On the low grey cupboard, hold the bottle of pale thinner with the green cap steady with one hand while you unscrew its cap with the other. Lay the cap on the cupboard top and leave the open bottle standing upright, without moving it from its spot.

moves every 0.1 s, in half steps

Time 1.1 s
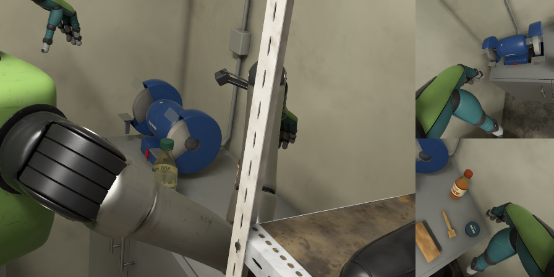C523 R544619518500600500546501589096t515488623i521606624m504606625r487607622l472604602e527629436 L419589582500600500454500411096t515512623i521394624m504394625r487393622l472396602e336586546

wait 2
Li501500500r500511501l500502501
Li502500500m501500500r500542494l502524507
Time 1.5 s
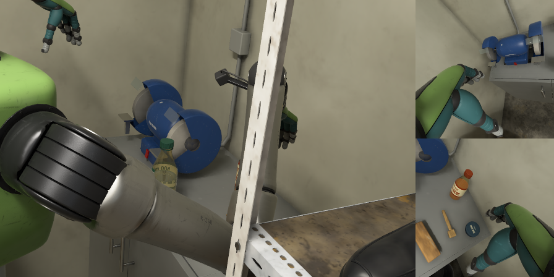C523 R544619518500600500546501589096t515488623i521606624m504606625r487607622l472604602e527629435 L419589582500600500454500411096t515512623i521394624m504394625r487393622l472396602e336586546

Lm502500500r502564467l506554496
Lr503552448l507561468
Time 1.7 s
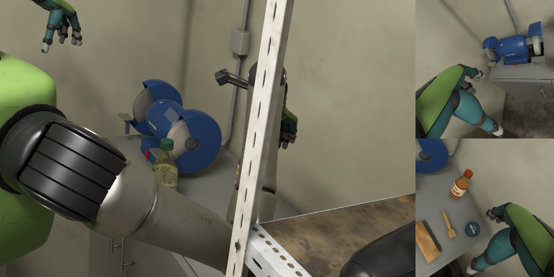C523 R544619518500600500546501589096t515488623i521606624m504606625r487607622l472604602e527629435 L419589582500600500454500411096t515512623i523395624m505394625r488436614l474422609e336586546

Li501500500l504538454
Ll502512463
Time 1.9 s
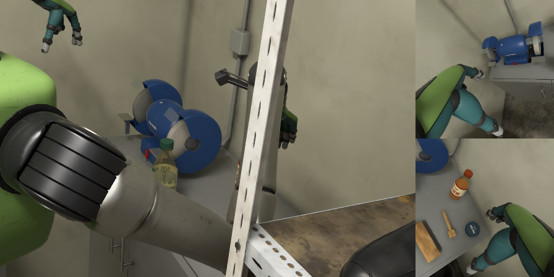C523 R544619518500600500546501589096t515488623i521606624m504606625r487607622l472604602e527629435 L419589582500600500454500411096t515512623i523394624m506394625r490461575l478461577e336586546

Ll500500483
Li500502501r500499495
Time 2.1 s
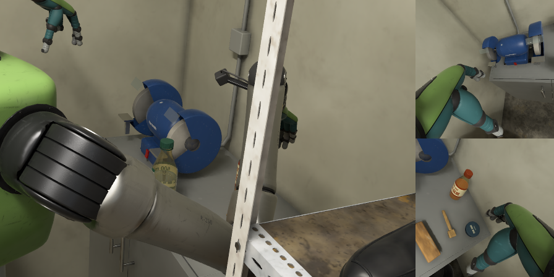C523 R544619518500600500546501589096t515488623i521606624m504606625r487607622l472604602e527629435 L419589582500600500454500411096t515512623i524395624m506394625r490461571l479461562e336586546

R494498504502502502500 L506502498500504500500t500494501i500509501m500506500l500500498
R484496512504504502500 L516506496500508500500t500489501i500514501m500512500
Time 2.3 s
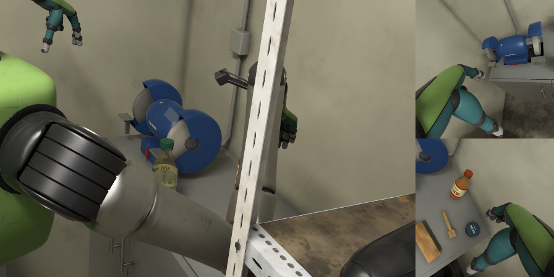C523 R543618518499600500546500589096t515488623i521606624m504606625r487607622l472604602e527629436 L419589582500600500453500412096t515511623i524398625m506395625r490460567l478461560e337586546

R467490525510508506500 L532514493500516500500t500489501i500512500m500512500
R451484537516512510500 L546520489500526500500t500487500i500510499m500512500
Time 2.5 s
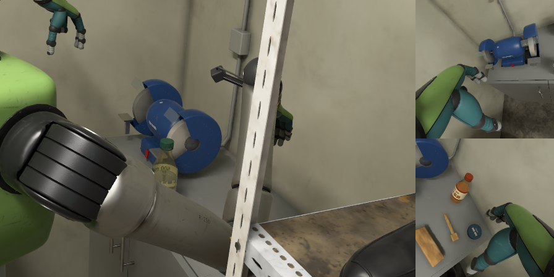C523 R540617521497600504549498587096t515488623i521606624m504606625r487607622l472604602e525630438 L423590581500600500448500415081t515502624i524408626m506404625r490460567l478461560e338587547

R443482542520516513500e475510523 L552524487500532500500t500487500i500510500m500512500
R441482542524518513500e484506516 L552524487500536500500t500489500i500505500m500510500
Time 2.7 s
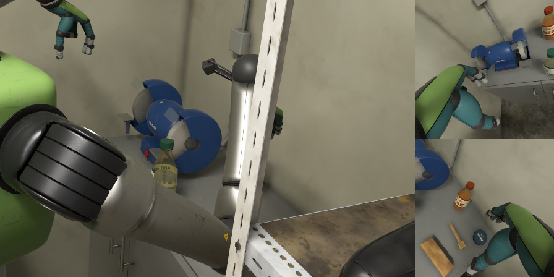C523 R533615525493599511554494584096t515488623i521606624m504606625r487607622l472604602e522631441 L428593580500600500438500421068t515495624i523414625m506411625r490460566l478461560e341589548

R443482540524518515500e490504510 L552522489500538500500t500494500i500504500m500505500
R445484538524516515500e496500506 L550520489500536500500i500502500
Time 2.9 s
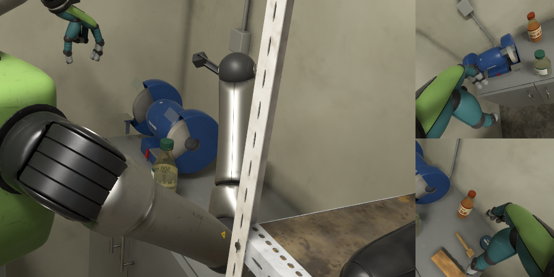C523 R527613530489597520560490580096t515488623i521606624m504606625r487607622l472604602e521631442 L434595579499600500427500431058t515490624i523416625m506416625r490460566l478461560e344590549

R447486539524516515500e502496502 L548520489500536498500t500491500i500506500m500504500r500500498l501499498
R447486535524518515500e496500506 L546520489500536498500t500498500i500502500m500502500r500500499l501500500
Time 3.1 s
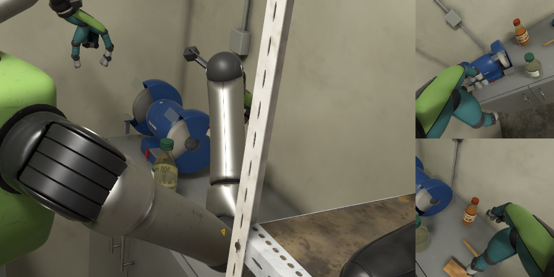C523 R521612535485594529565487575096t515488623i521606624m504606625r487607622l472604602e521631442 L440597578500600500419500442055t515488624i523419625m506417625r490460566l479461559e347592550

R449488535524518515500e496500506 L542520491500536500500t500501500i500499500
R449492535524518515500e500498502 L542518489500536500500r500500501l500500501
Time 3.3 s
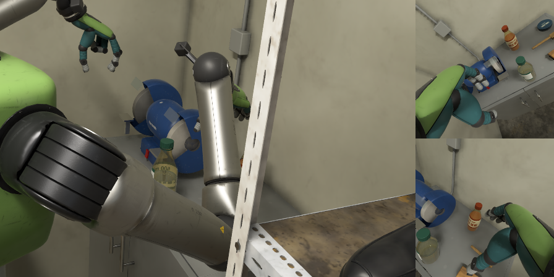C523 R515610539483591539571484569096t515488623i521606624m504606625r487607622l472604602e521631443 L444600577500600500412500453052t515486624i523420625m506419625r490460565l479461559e351593551

R451496533524518515500e504496500 L544516489500536500500
R449502531524518515500e496500504 L542516491500536500500
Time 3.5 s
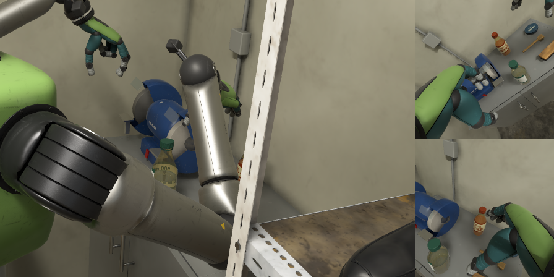C523 R510610543481586548577483562096t515488623i521606624m504606625r487607622l472604602e521630443 L449602575499600500406500466055t515488624i524418625m506418625r490460566l479461560e355595552

R451508531524516515500e490508504 L542518491500536498500
R451514531524516515500e490508504 L542518491500536498500
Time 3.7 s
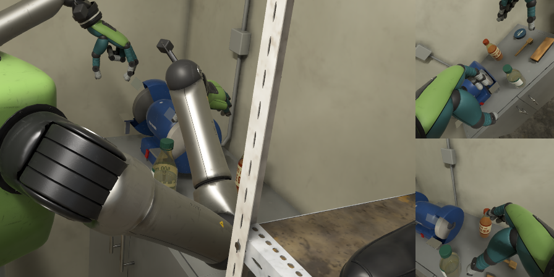C523 R505610546480582554580482557096t515488623i521606624m504606625r487607622l472604602e520631444 L452603575500600500403500476056t515488624i524418625m506418625r490460566l479461560e359596553

R453524527524518515500e492508500 L540518491500536500500
R455536523524518515500e478524497 L540520491500536500500
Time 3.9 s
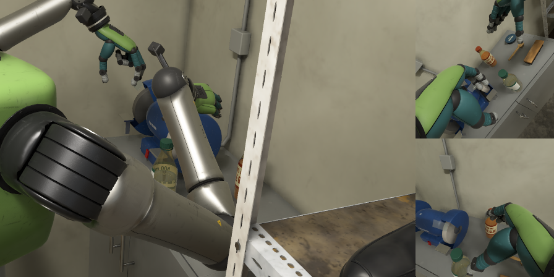C523 R500611549480575562585482550096t515488623i521606624m504606625r487607622l472604602e519632444 L457605574500600500401500490056t515488624i524418625m506418625r490460566l479461560e363597553

R462546517522516515500e462544491 L540520491500536500500
R466554513522516515500e452554485 L542520491500536500500
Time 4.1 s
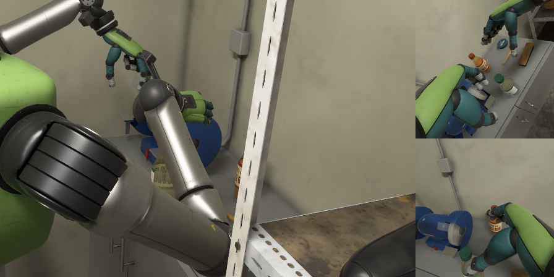C523 R495617552480567572590483541096t515488623i521606624m504606625r487607622l472604602e515636443 L463608572500600500400500507056t515488624i524418625m506418625r490460566l479461560e368598554

R474560507524518515500e451556475 L542520493500536500500
R480564501524518513500e451556467 L542522493500536500500
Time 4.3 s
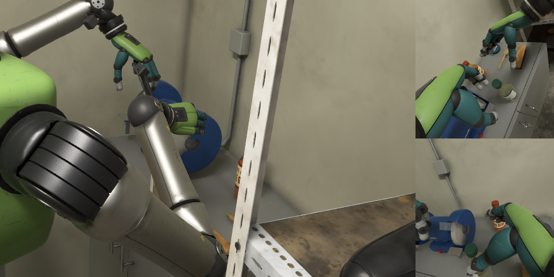C523 R492623553482559578593485533096t515488623i521606624m504606625r487607622l472604602e510642441 L467610572500600500402500521056t515488624i524418625m506418625r490460566l479461560e374599554

R486570498524518513500e451554461 L542524491500536500500
R490572494522518515500e451550459 L544526491500536500500
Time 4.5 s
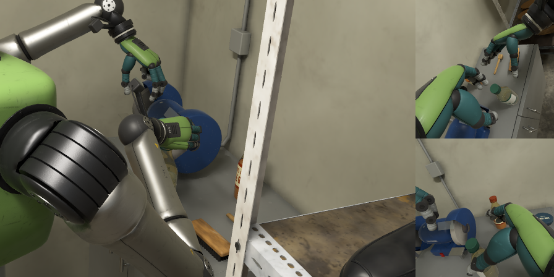C523 R490628553484554583595486527096t515488623i521606624m504606625r487607622l472604602e505648436 L471612571500600500405500531056t515488624i524418625m506418625r490460566l479461560e380599554

R492576490524518515500e451546457 L544528493500536500500
R496578490524518515500e451542455 L544530495500534500500
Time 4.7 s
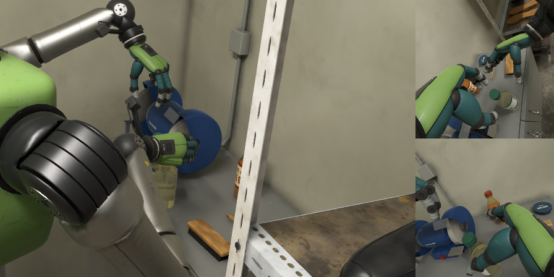C523 R490638553488543589598491518096t515488623i521606624m504606625r487607622l472604602e499653432 L477616570500600500411500546056t515489624i524418625m506418625r490460566l479461560e387599553

R496586486522518515500e449538457 L546536495500536500500
R498588486522516515500e449532459 L546542497500536500500
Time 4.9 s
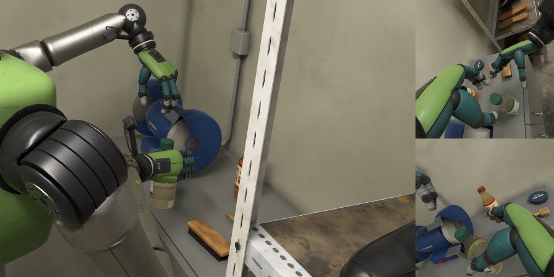C523 R489647551492535593599495510096t515488623i521606624m504606625r487607622l472604602e494657427 L482620569499600500419500558056t515489624i524418625m506418625r490460566l479461560e394599552

R498580488518512511500e461524467 L538544499500528498500
R498568490510508506500e473516477 L528544503502520498500
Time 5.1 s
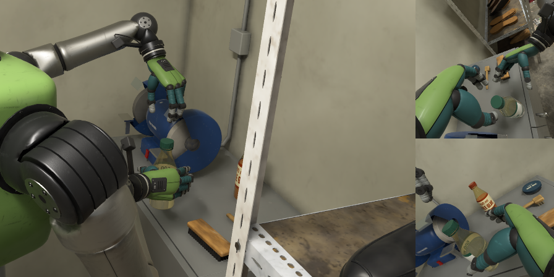C523 R489655550496528596600499505096t515488623i521606624m504606625r487607622l472604602e489660423 L486625569500600499426500567056t515489624i524418625m506418625r490460566l479461560e400599551

R498548492504504502500e486508486 L516540504502512500500
R500532494502502502500e494504492 L510528504
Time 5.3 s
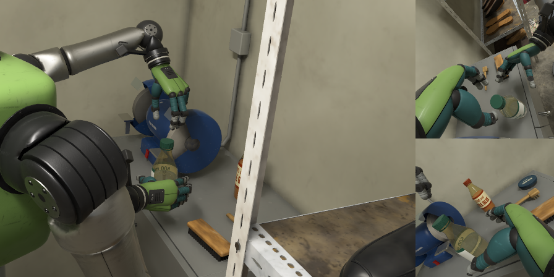C523 R489661549497526596600500503096t515488623i521606624m504606625r487607622l472604602e487661421 L488630569500600500429500571056t515489624i524418625m506418625r490460566l479461560e403600550

R502516496 L506516504
R500504500 L502506502500500500500
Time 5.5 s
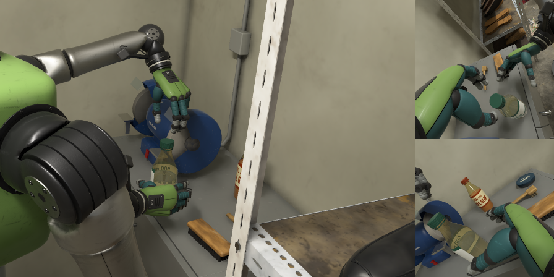C523 R490663549497526597600500503096t515488623i521606624m504606625r487607622l472604602e487661421 L489632570500600500430500571056t515489624i524418625m506418625r490460566l479461560e404600549

hold
hold
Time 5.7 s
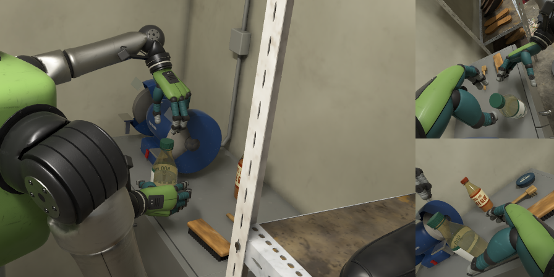C523 R489663549497526597600500503096t515488623i521606624m504606625r487607622l472604602e487661421 L489632570500600500430500571056t515489624i524418625m506418625r490460566l479461560e404600549

R500500502 Lt500499500i500501500
R502502512t500505501i500495501m500495500r500495500l500497502 L502506498
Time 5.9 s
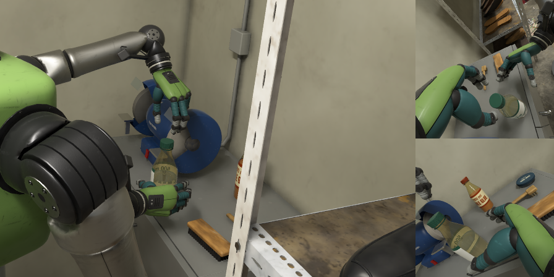C523 R489663549497526597600500503096t515488623i521606624m504606625r487607622l472604602e487661421 L489632570500600500430500571055t515488624i523418625m506418625r490460566l479461560e404600549

R501504528 L502514498
R501504544t500504501i500495501m500495500r500495500l500497502 L502524498
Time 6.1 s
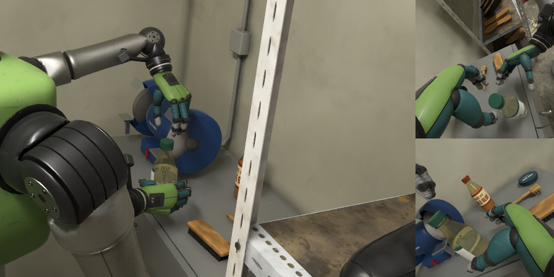C523 R490663553497526597600500503094t515492624i521601625m504602625r488602622l472602604e487661424 L489634569500600500430500571055t515488624i523419625m506418625r490460566l479461560e404601549

R500506556t500503501i500499500m500499500r500496500l500497502 L502530498
R498508560t500508502i500496501m500499500e498478558 L504534498
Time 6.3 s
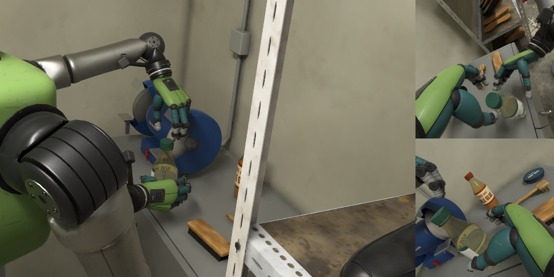C523 R490664560497526597600500503092t515494625i521600625m504601625r488600622l472600605e485659429 L489637569500600500430500571054t515488624i523419625m506418625r490460566l479461560e404603549

R498508556t500503500i500498500m500498500e514470560 L504532500
R499506548t500503499i500496500m500495500r500495500l500498501e522468555 L502526500
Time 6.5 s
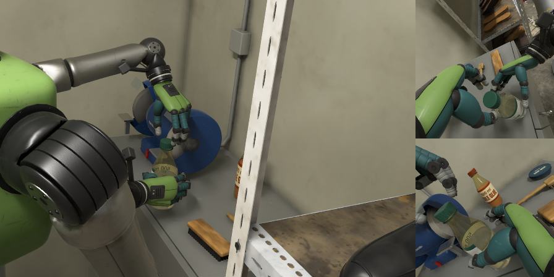C523 R490665566497526597600500503086t515498625i521597626m504600625r488599622l472599605e486656436 L490641569500600500430500571054t515488624i523419625m506418625r490460566l479461560e405604548

R499506540t500500499i500497499m500495500e521470547 L500522500
R499502526t500503500i500496500m500495500r500495500l500498501e513478532 L498514500
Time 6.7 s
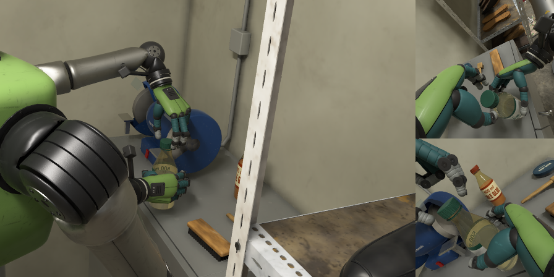C523 R489665570497525597600500503083t515498624i521595625m504596625r488595622l472598606e489653441 L490643569500600500430500571054t515488624i523419625m506418625r490460566l479461560e405605548

R500502516t500505500i500496500m500495500r500495500l500497501e509486518 L498508500
Ri500495500m500495500r500495500l500497501 L500504500
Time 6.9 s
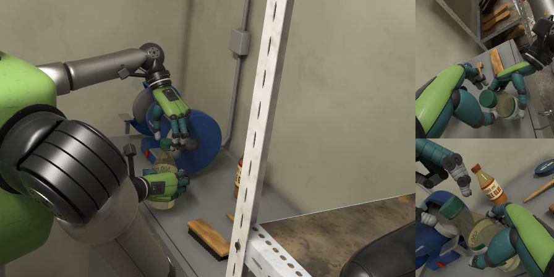C523 R489666571497526597600500503076t515501625i521592626m504593625r488592622l472596607e489651443 L489643569500600500430500571054t515488624i523419625m506418625r490460566l479461560e404606548

Rt500504500i500496500m500495500r500495500
Rt500504500i500495500m500495500r500495500l500497502 L500500500
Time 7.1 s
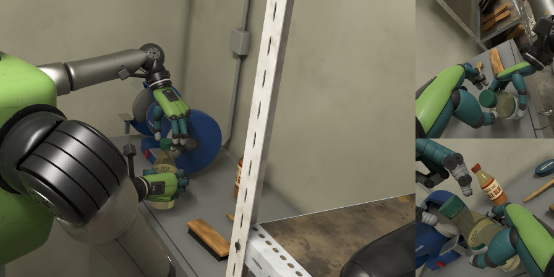C523 R489666571497526597600500503072t515503625i521590625m504590625r488589622l472595607e490651444 L490644569500600500430500571054t515488624i523419625m506418625r490460566l479461560e404606548

Rt500504500i500495500m500495500r500495500l500492502 Lt500497500i500503500m501503500
Rt500504500i500495500m500495500r500495500l500489502 Lt500495500i500505500m501505500
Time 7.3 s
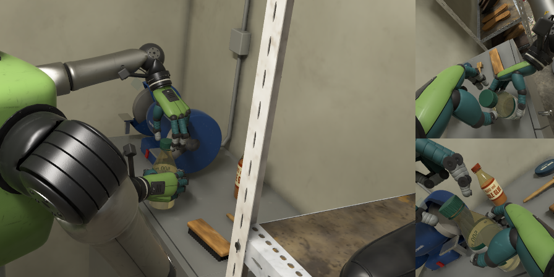C523 R489666571497526597600500503066t515506625i521586625m504587625r488586622l472589609e490651443 L490644569500600500430500571052t515487624i523420625m506420625r490460566l479461560e404606548

Rt500504500i500495500m500495500r499500500 Li500505500m500505500
Rt500499500i500495500m500495500r500501500l500494500 Lt500496500i500505500m500505500
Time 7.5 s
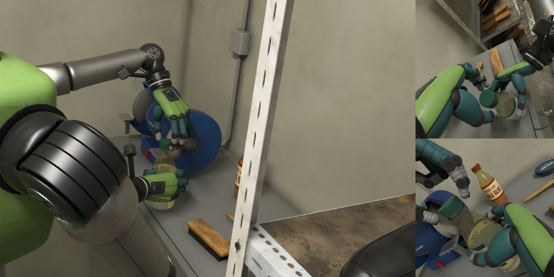C523 R489666571497526597600500503064t515506625i521584625m504586625r487586622l472583609e490651443 L490644569500600500430500571045t515483624i523423625m506423625r490460566l479461560e404606548

Rt500506500i500497500m500499500r500499500l500498500 Lt500496500i500505500m500505500
Rt501522498i500491499m500496499r500497500 Lt500496500i500505500m500505500
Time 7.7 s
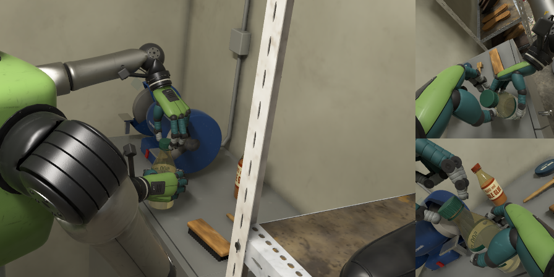C523 R489666571497526597600500503063t515506625i521583625m504585625r487586622l472582609e490651443 L489644569500600500430500571040t515481624i523427625m506426625r490460566l479461560e404606548

Rt502536494i500485498m500493498r500496500 Lt500496500i500505500m500505500
Rt502538493i500482498m500490499r500495500 Lt500496500i500505500m500505500
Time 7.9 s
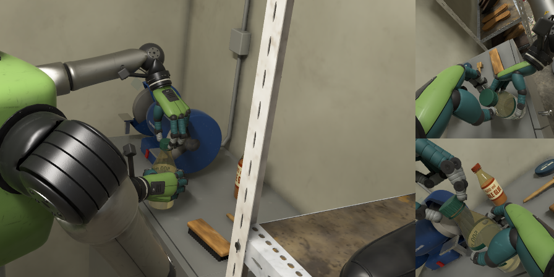C523 R489666571497526597600500503060t516509624i521583625m504585625r487585622l472582609e490651443 L489644569500600500430500571035t515479624i524429625m506429625r490460566l479461560e404606548

Rt502539491i499479497m500487498l501496500 Lt500496500i500505500m500505500
Ri499479497m500486498r501494500 Lt500496500i500499500m500501500
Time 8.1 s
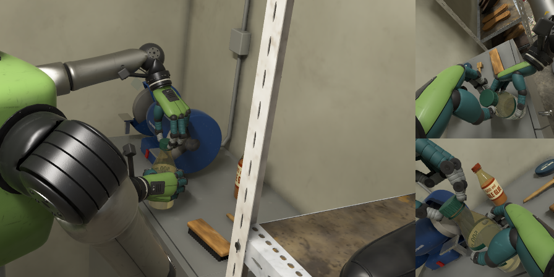C523 R489666571497526597600500503059t516509624i521582625m504585625r487585622l472582609e489651444 L490644569500600500430500571031t515477625i524431626m506431626r490460566l479461560e404606548

Rm500487498 Lt500495500
Rl500496500 Lt501488497i499508498m500507497r500500499l500500499
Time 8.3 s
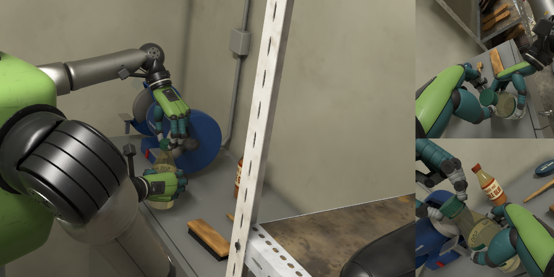C523 R489666571497526597600500503059t516509624i521582625m504584625r488584622l472581609e490651444 L490644569500600500430500571031t515475625i524429626m506430626r490460566l479461560e404606548

Lt502476493i498517496m499515495r500500497l500500497
Lt503472490i498519495m499518493
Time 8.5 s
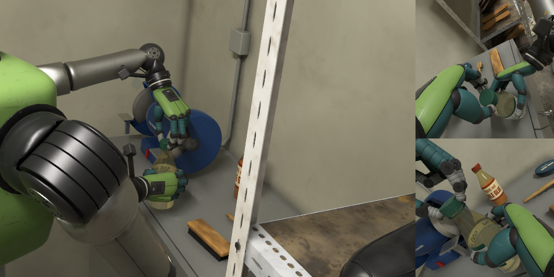C523 R489666571497526597600500503059t516509624i521582625m504584625r488584622l472581609e490651444 L490644569500600500430500571028t515474624i524432625m506432625r490460564l479461558e404606548

Lt503471490r500500497l501500497
Lt503469488i498518494m500517493r500500497l501499498
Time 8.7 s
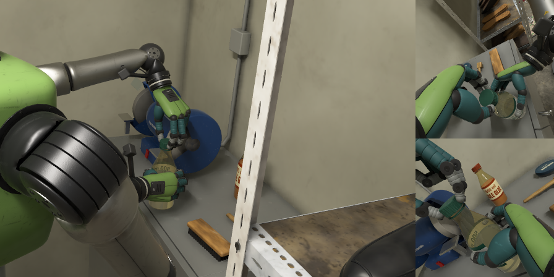C523 R489666571497526597600500503059t516509624i521582625m504584625r488584622l472581609e490651444 L490644569500600500430500571027t515474624i524432625m506432625r490460563l479461556e404606548

Lt503468488r500500497l501499498
Li497518494m499518493r500500497l500500498
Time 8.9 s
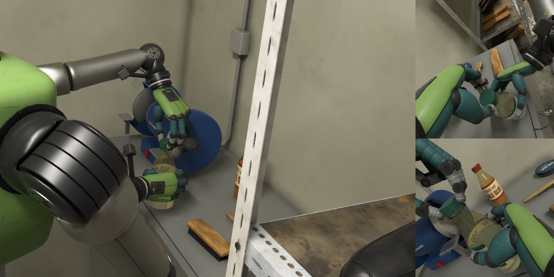C523 R489666571497526597600500503059t516509624i521582625m504584625r488584622l472581609e490651444 L490644569500600500430500571027t515474624i524432625m507432625r490460561l479460555e404606548

Lt503467487i497519494r500500497l500500498
Ll500500498
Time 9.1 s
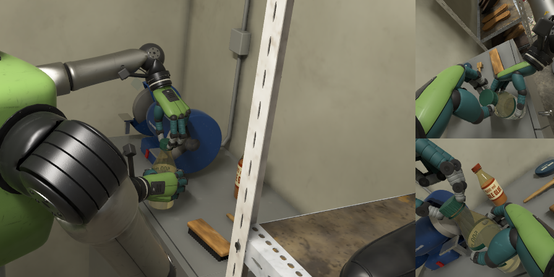C523 R489666571497526597600499503059t516509624i521582625m504584625r488584622l472581609e490651444 L490644569500600500430500571027t515474624i524432625m505433625r490460560l479460554e404606548

Lt504466486r500499497l500499498
Rt500539491l501496501 Li497520494m500519492l500499498
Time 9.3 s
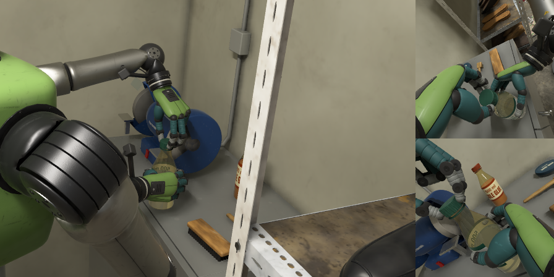C523 R489666571497526597600500503059t516509624i521582625m504584625r488584622l472581609e490651444 L490644569500600500430500571026t515474624i524432625m505433625r490459558l479460552e404606548

hold
Lr499499499l500499499
Rr500495499l501497500
L500500502500498500500
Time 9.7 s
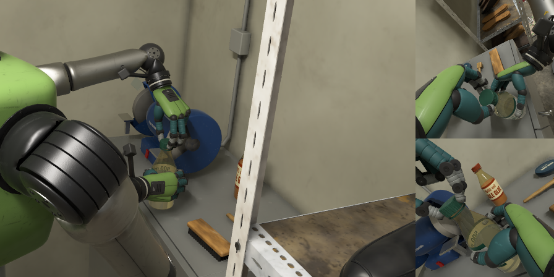C523 R489666571497526596600500503059t516509624i521582625m504584625r488584622l472581609e490651444 L490644569500600500430500571026t515474624i524432626m505433625r490459556l478458551e404606548

L500500500500490500500i497520493r500498499
L500500500500480500500
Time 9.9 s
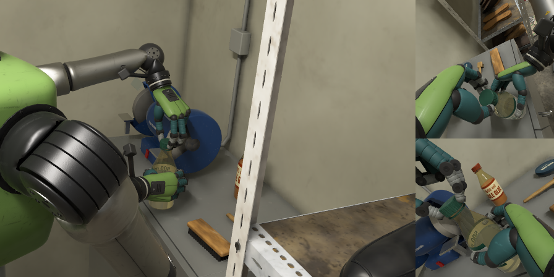C523 R489666571497526597600500503059t516509624i521582625m504584625r487584621l472581609e490651444 L490644569500600500428500569027t514474624i524433626m505433625r490458556l478458551e403606548

L500500500500462500500
L500500500500442500500
